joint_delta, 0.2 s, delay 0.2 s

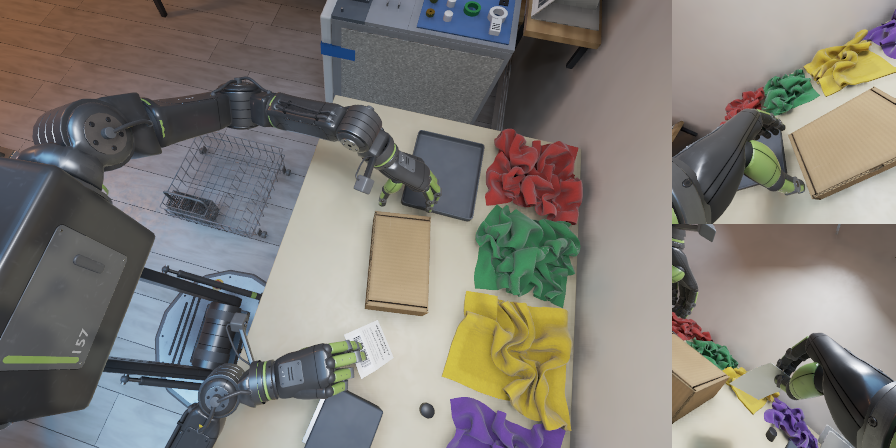R joints 24 27 -62 121 -44 -50 70, 475 12 974, 77 28 -58, 53 23 82, 0, tips 15 41 123, 24 51 125, 6 53 125, -11 43 56, -22 41 51. L joints 26 49 -17 102 46 -70 27, 536 333 926, 7 -15 -99, -100 -5 -6, 84, tips 15 3 125, 21 -96 126, 4 -97 125, -13 -97 121, -27 -98 106. Torso joints 443. Base. Camera 454 -8 1615, -8 36 -93, 98 18 -1

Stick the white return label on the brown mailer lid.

R709473452270707809517500t500512496i498492497m500494497r500500500l500500500 L500501501502501499500499t500500500i500501500m500500500r500500500l500500500 B500500500
